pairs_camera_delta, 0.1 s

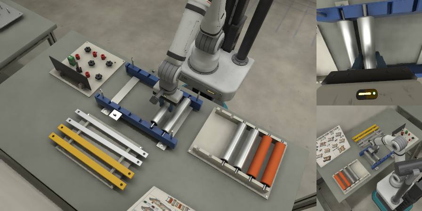R 35 4 986, -2 55 84, -84 -47 28, 37. Base. Camera 1722, 2 -54 -84

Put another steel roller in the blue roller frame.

position x=+0 y=+3 z=+4 rotation rx=+0.0 ry=+0.1 rz=-0.3 grip=-10 | base forward=+0 left=+0 turn_left=+0.0
